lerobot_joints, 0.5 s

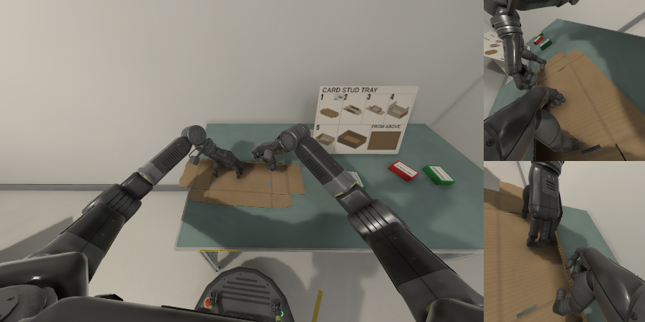R joints 53 17 -48 82 50 -75 -3, 544 -31 42, -8 -4 -100, 68 73 -8, 28, tips 16 17 107, 16 76 107, 6 44 74, -10 40 66, -22 39 59. L joints 50 29 -45 79 82 -80 -51, 493 118 16, -9 -2 -100, -11 99 -1, 79, tips 15 0 124, 21 -94 126, 4 -94 123, -12 -95 122, -27 -94 107. Torso joints 282. Base. Head 6 46. Camera 95 9 571, 66 8 -75, 11 -99 -1
{"right_j1.pos": 53.2, "right_j2.pos": 16.7, "right_j3.pos": -47.7, "right_j4.pos": 82.0, "right_j5.pos": 50.1, "right_j6.pos": -74.8, "right_j7.pos": -2.8, "right_grip.pos": 29, "right_thumb_x.pos": 16.0, "right_thumb_y.pos": 16.8, "right_thumb_z.pos": 106.9, "right_index_x.pos": 16.2, "right_index_y.pos": 75.9, "right_index_z.pos": 106.7, "right_middle_x.pos": 6.0, "right_middle_y.pos": 43.5, "right_middle_z.pos": 74.3, "right_ring_x.pos": -9.7, "right_ring_y.pos": 40.3, "right_ring_z.pos": 66.2, "right_little_x.pos": -21.5, "right_little_y.pos": 38.8, "right_little_z.pos": 59.2, "left_j1.pos": 49.8, "left_j2.pos": 28.8, "left_j3.pos": -44.7, "left_j4.pos": 78.5, "left_j5.pos": 81.8, "left_j6.pos": -79.9, "left_j7.pos": -51.3, "left_grip.pos": 82, "left_thumb_x.pos": 14.6, "left_thumb_y.pos": 0.4, "left_thumb_z.pos": 124.0, "left_index_x.pos": 21.1, "left_index_y.pos": -93.7, "left_index_z.pos": 125.7, "left_middle_x.pos": 4.5, "left_middle_y.pos": -93.6, "left_middle_z.pos": 123.5, "left_ring_x.pos": -12.5, "left_ring_y.pos": -95.1, "left_ring_z.pos": 121.6, "left_little_x.pos": -26.9, "left_little_y.pos": -94.1, "left_little_z.pos": 107.4, "t1.pos": 282.4, "forward.pos": 0.0, "left.pos": 0.0, "turn_left.pos": 0.0, "pan.pos": 6.3, "tilt.pos": 45.7}

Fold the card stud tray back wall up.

{"right_j1.pos": 58.0, "right_j2.pos": 16.2, "right_j3.pos": -47.5, "right_j4.pos": 80.6, "right_j5.pos": 53.1, "right_j6.pos": -77.9, "right_j7.pos": -2.4, "right_grip.pos": 41, "right_thumb_x.pos": 15.0, "right_thumb_y.pos": 9.8, "right_thumb_z.pos": 115.9, "right_index_x.pos": 15.4, "right_index_y.pos": 85.2, "right_index_z.pos": 121.1, "right_middle_x.pos": 6.0, "right_middle_y.pos": 43.6, "right_middle_z.pos": 74.6, "right_ring_x.pos": -9.8, "right_ring_y.pos": 40.4, "right_ring_z.pos": 65.6, "right_little_x.pos": -21.0, "right_little_y.pos": 38.2, "right_little_z.pos": 59.9, "left_j1.pos": 49.2, "left_j2.pos": 28.5, "left_j3.pos": -45.2, "left_j4.pos": 77.2, "left_j5.pos": 81.2, "left_j6.pos": -79.5, "left_j7.pos": -51.9, "left_grip.pos": 81, "left_thumb_x.pos": 15.4, "left_thumb_y.pos": -0.8, "left_thumb_z.pos": 124.3, "left_index_x.pos": 21.0, "left_index_y.pos": -93.9, "left_index_z.pos": 125.7, "left_middle_x.pos": 3.8, "left_middle_y.pos": -93.6, "left_middle_z.pos": 125.0, "left_ring_x.pos": -12.5, "left_ring_y.pos": -94.5, "left_ring_z.pos": 121.6, "left_little_x.pos": -28.1, "left_little_y.pos": -95.8, "left_little_z.pos": 107.1, "t1.pos": 282.2, "forward.pos": 0.1, "left.pos": 0.1, "turn_left.pos": 0.0, "pan.pos": 6.3, "tilt.pos": 45.7}
